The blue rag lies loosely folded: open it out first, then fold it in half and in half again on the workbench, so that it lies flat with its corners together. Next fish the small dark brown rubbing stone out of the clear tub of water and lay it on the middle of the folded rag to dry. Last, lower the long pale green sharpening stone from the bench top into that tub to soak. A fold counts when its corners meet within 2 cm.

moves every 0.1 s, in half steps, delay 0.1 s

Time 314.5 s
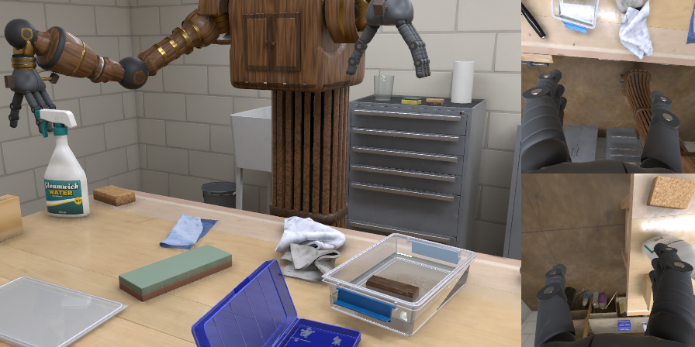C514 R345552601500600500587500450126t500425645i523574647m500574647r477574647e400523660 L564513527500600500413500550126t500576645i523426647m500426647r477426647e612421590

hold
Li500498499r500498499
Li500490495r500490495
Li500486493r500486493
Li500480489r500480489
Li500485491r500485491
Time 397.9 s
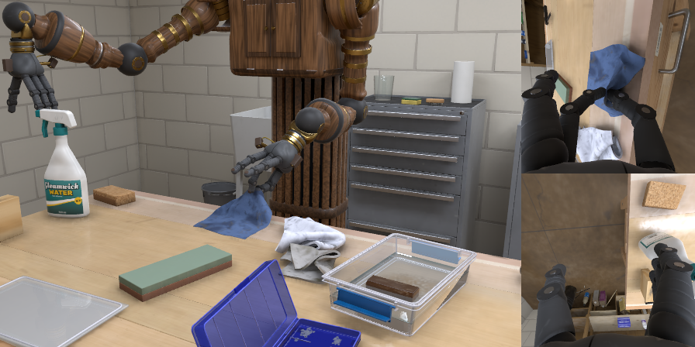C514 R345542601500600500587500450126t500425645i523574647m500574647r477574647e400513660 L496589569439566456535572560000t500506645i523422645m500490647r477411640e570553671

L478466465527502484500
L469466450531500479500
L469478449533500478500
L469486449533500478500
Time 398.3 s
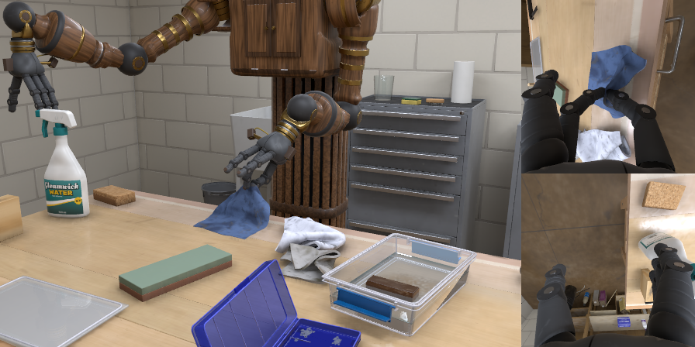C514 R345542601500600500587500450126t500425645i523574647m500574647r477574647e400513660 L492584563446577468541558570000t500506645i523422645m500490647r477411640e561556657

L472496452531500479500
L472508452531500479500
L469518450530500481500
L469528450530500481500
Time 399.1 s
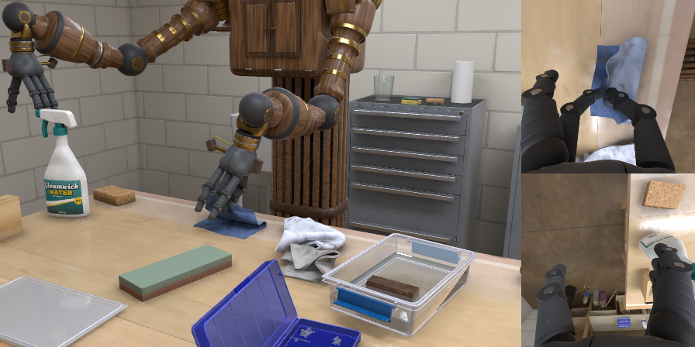C514 R345542601500600500587500450126t500425645i523574647m500574647r477574647e400513660 L479593542474596511551504586000t500506645i523422645m500490647r477411640e538543607

L491528484523500485500
L498516492
L499506498503500497500
hold
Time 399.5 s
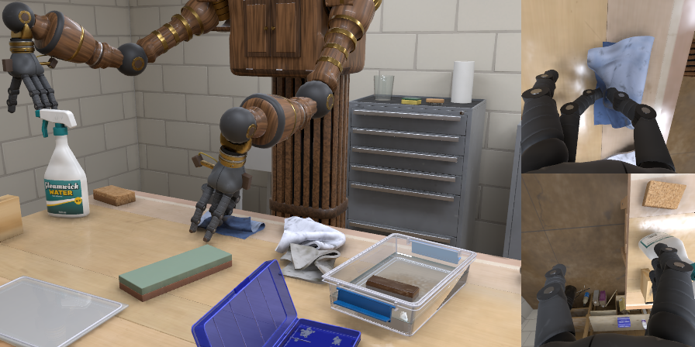C514 R345542601500600500587500450126t500425645i523574647m500574647r477574647e400513660 L477597539482595524551489585000t500506645i523422645m500490647r477411640e534537598

hold
hold
hold
hold
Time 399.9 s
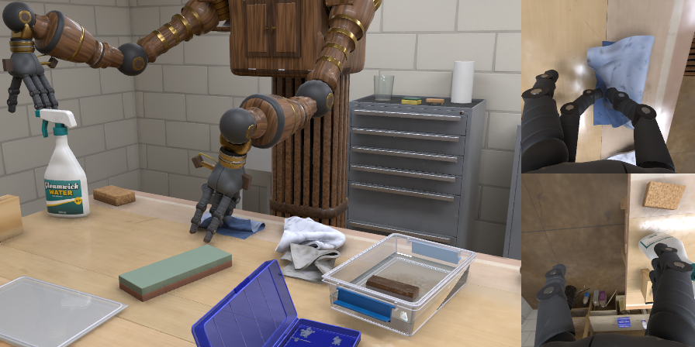C514 R345542601500600500587500450126t500425645i523574647m500574647r477574647e400513660 L478598540482595524551488585000t500506645i523422645m500490647r477411640e534536598

L500498500500502500500
L501488502499514496500
L500480506500526492500
L499480511500534494500
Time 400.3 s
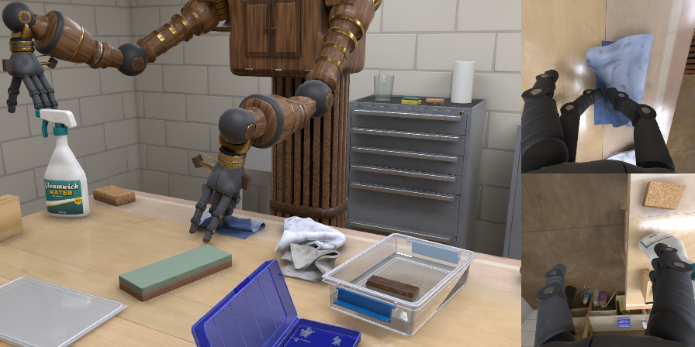C514 R345542601500600500587500450126t500425645i523574647m500574647r477574647e400513660 L478596540486596525557487581000t500506645i523422645m500490647r477411640e532535597

L499484513499536498500
L501494512501538498500
L503502510501536496500
L500510508503534495500
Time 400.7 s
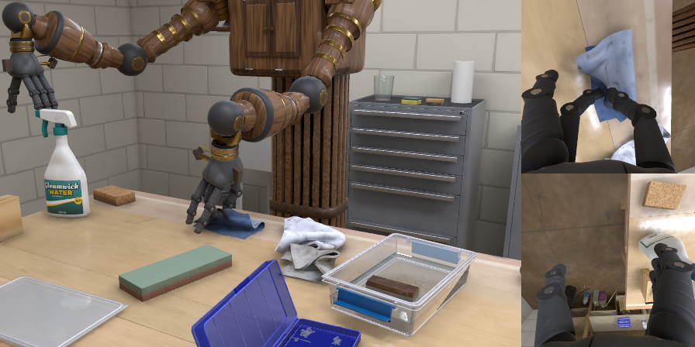C514 R345542601500600500587500450126t500425645i523574647m500574647r477574647e400513660 L478594542494596527574486566000t500506645i523422645m500490647r477411640e529533597

L500516508503532497500
L497514503503528497500
L498512501501524498500
L499506498499514498500
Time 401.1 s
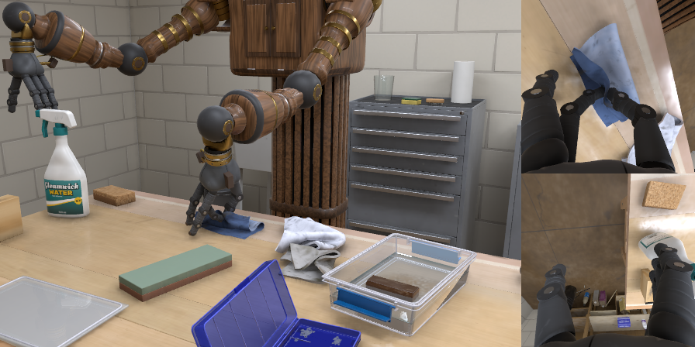C514 R345542601500600500587500450126t500425645i523574647m500574647r477574647e400513660 L478597543505595530588482544000t500506645i523422645m500490647r477411640e525528594

L500504500
hold
hold
hold
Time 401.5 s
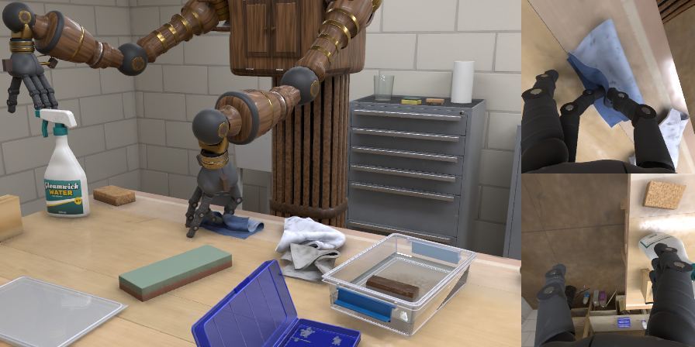C514 R345542601500600500587500450126t500425645i523574647m500574647r477574647e400513660 L478598543507595529590481540000t500505644i523422645m500490647r477411640e524528594

hold
hold
hold
hold
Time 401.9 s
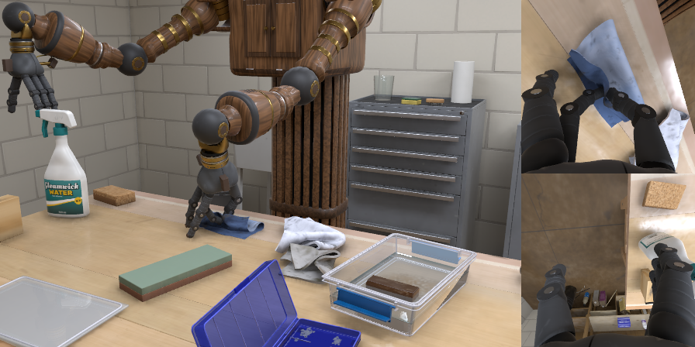C514 R345542601500600500587500450126t500425645i523574647m500574647r477574647e400513660 L478598543507595529590481540000t500505644i523422645m500490647r477411640e524528594

hold
hold
hold
hold
L505490505495492505500
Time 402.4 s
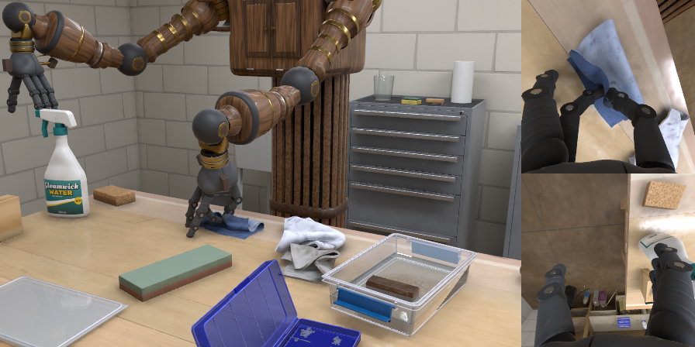C514 R345542601500600500587500450126t500425645i523574647m500574647r477574647e400513660 L478598543507595529590481540000t500505644i523422645m500490647r477411640e524528594

L510480512489482512500
L513476515487478514500
L516474520486476516500
L520474526485472519500
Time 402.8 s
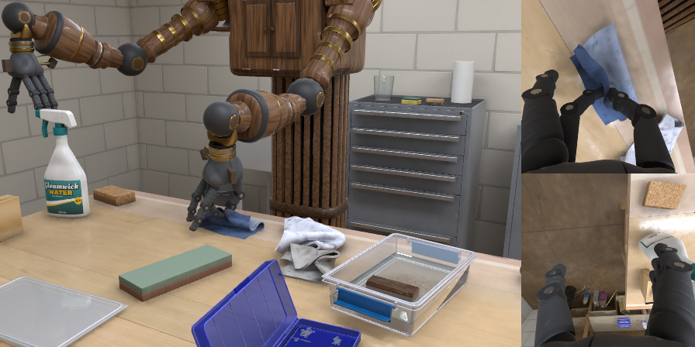C514 R345542601500600500587500450126t500425645i523574647m500574647r477574647e400513660 L479595545497597523586490551000t500505644i523422645m500490647r477411640e529537602

L524474533485470521500
L527474538484472523500
L527480538482476524500
L527488536484480523500
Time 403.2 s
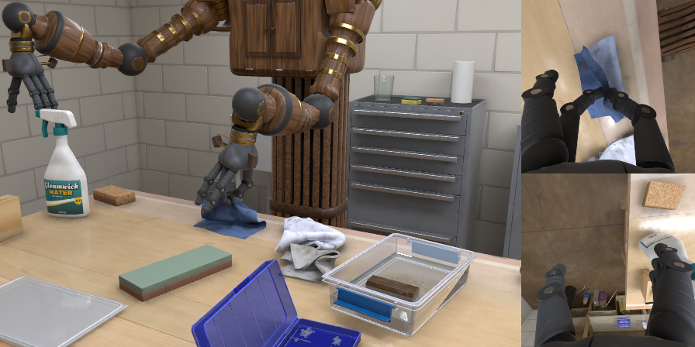C514 R345542601500600500587500450126t500425645i523574647m500574647r477574647e400513660 L484588552476597506571513569000t500505644i523422645m500490647r477411640e542551623

L517492522485484521500
L502498501490486515500
L491504482500488508500
L481512468513490496500
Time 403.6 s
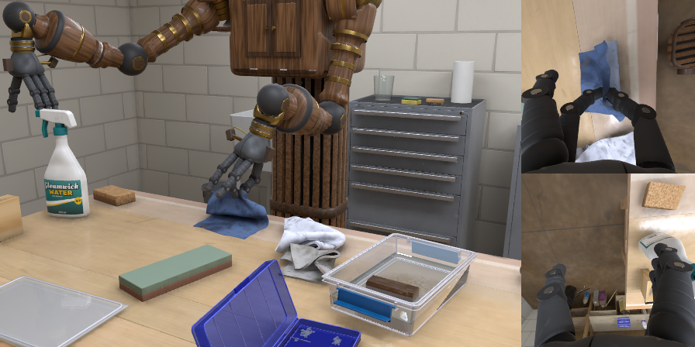C514 R345542602500600500587500450126t500425645i523574647m500574647r477574647e400513660 L486587555463593494560529575000t500505644i523422645m500490647r477411640e548554630

L475518461523492485500
L475524461526492480500
L478526467526494480500
L484526473524496483500
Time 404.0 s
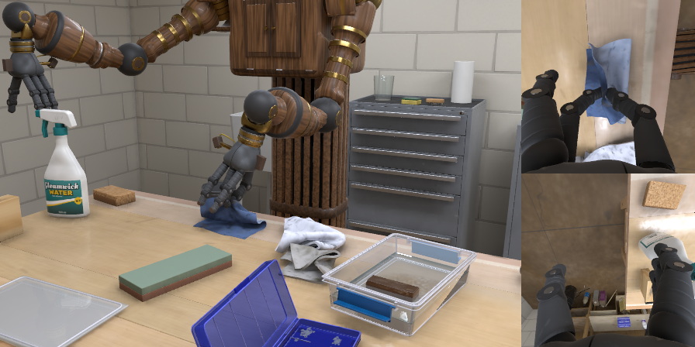C514 R345542601500600500587500450126t500425645i523574647m500574647r477574647e400513660 L481592547473596508557509582000t500505644i523422645m500490647r477411640e539547613

L490524480522496483500
L492522486522496483500
L493516490519496486500
L496508495
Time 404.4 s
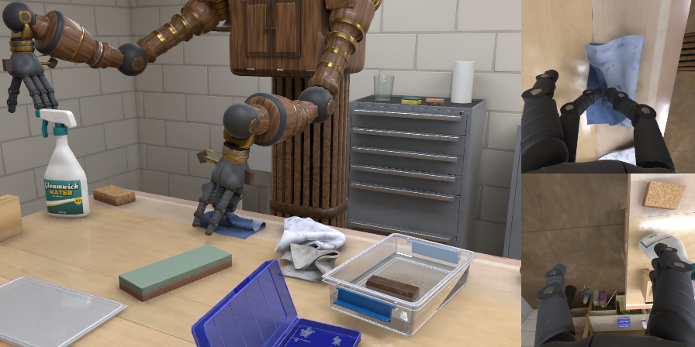C514 R345542601500600500587500450126t500425645i523574647m500574647r477574647e400513660 L479597543485596524554487583000t500505644i523422645m500490647r477411640e533537600

hold
hold
hold
hold
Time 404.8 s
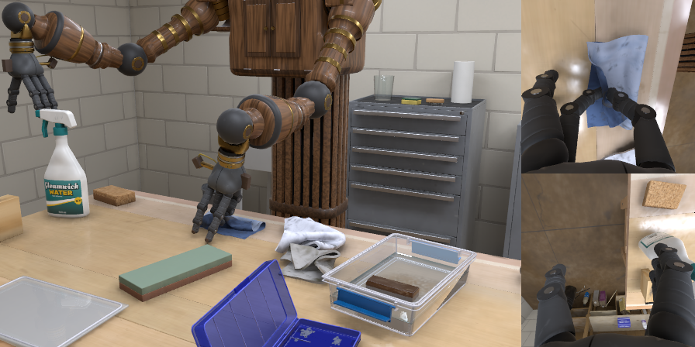C514 R345542601500600500587500450126t500425645i523574647m500574647r477574647e400513660 L479598543486595526553485583000t500505644i523422645m500490647r477411640e533537599

hold
hold
hold
hold
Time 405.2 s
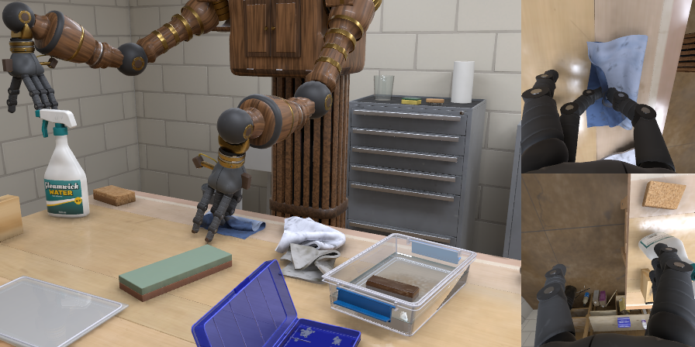C514 R345542601500600500587500450126t500425645i523574647m500574647r477574647e400513660 L479598543486596526554485583000t500505644i523422645m500490647r477411640e533537599

L501500502498494499500
L501500502495490495500
Lt500497498i500494497m500509495r500496497
L500502500498498499500t500507500i500486492m500500498r500494495
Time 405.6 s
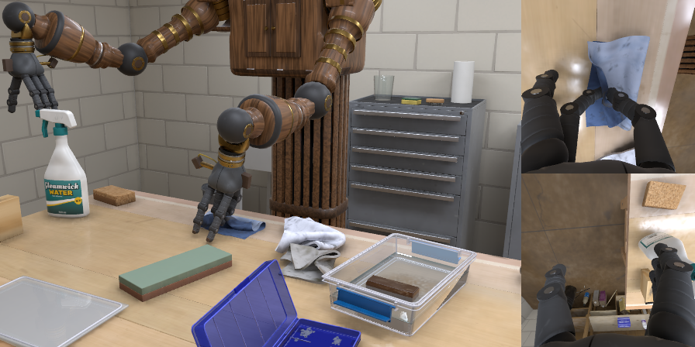C514 R345542601500600500587500450126t500425645i523574647m500574647r477574647e400513660 L479598543487596524550486585000t500505644i523422645m500490647r477411640e533538601

L502502499t500513500i500477485m500493499r500488491
Lt500514501m500492500r500489491
Li500488491r500492493
hold
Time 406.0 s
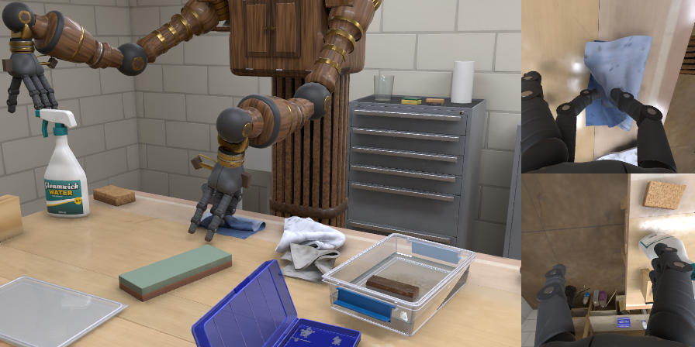C514 R345542601500600500587500450126t500425645i523574647m500574647r477574647e400513660 L479598543487597523549486586015t500516645i523400632m500484646r477400631e533538601

L496500493t500502500
L491502484
L488502479
L485500477
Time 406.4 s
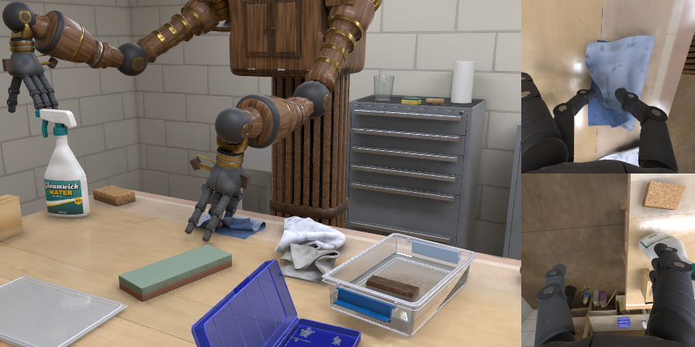C514 R345542601500600500587500450126t500425645i523574647m500574647r477574647e400513660 L477599541487597523549486586020t500520645i523397629m500482647r477398629e532535598

L485492475
L485482475498500499500t500496500m500504500
L488454479493500496500t500495500m500505500
L489430484488500495500t500495500m500505500
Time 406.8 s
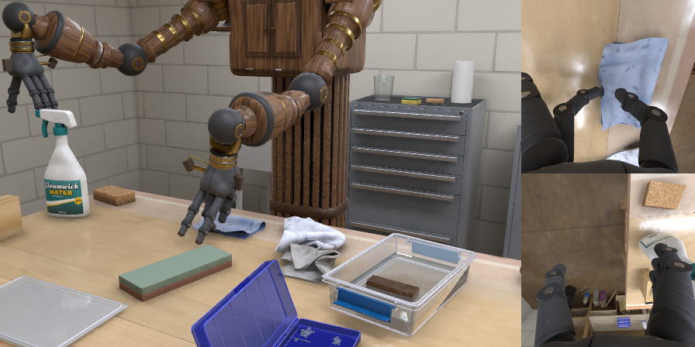C514 R345542601500600500587500450126t500425645i523574647m500574647r477574647e400513660 L475597536488597522549486586019t500519645i523397629m500483647r477398629e529531593

L494448493t500495500m500505500
Lt500495500m500505500
Lt500495500m500505500
Lt500495500m500505500
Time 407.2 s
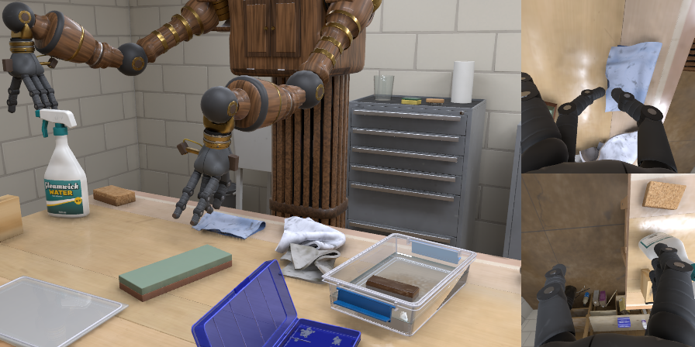C514 R345542601500600500587500450126t500425645i523574647m500574647r477574647e400513660 L473588534490598517549490587005t500513645i523397629m500490647r477398629e527530594

L500500500498502499500t500505500m500495500
L501500504493514498500t500514500m500485500
L503502510487526498500t500522500m500477500
L504504513484532496500t500525500m500474500
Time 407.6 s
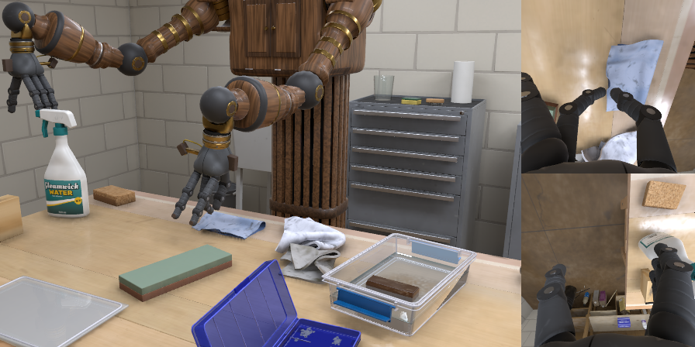C514 R345542601500600500587500450126t500425645i523574647m500574647r477574647e400513660 L473588534492599515555492583017t500518645i523397629m500483647r477398629e527532597

L505504511487532498500t500522500m500480500
L505504509489532499500
L505504509491534498500
L505506509493534498500
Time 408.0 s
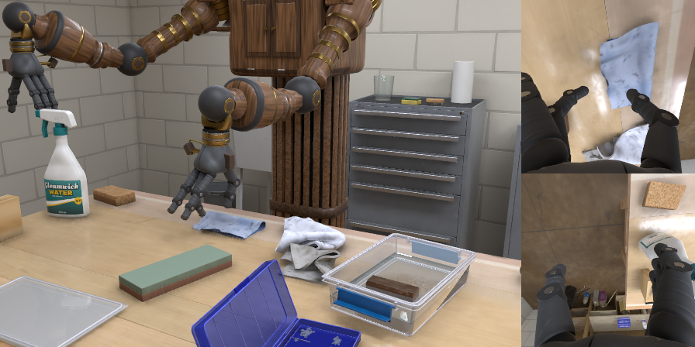C514 R345542601500600500587500450126t500425645i523574647m500574647r477574647e400513660 L474589536496600507571498570060t500539645i523397629m500461647r477398629e526534602

L505504509495532497500
L503504512496532499500
L503504510498532501500
L507506509498532499500
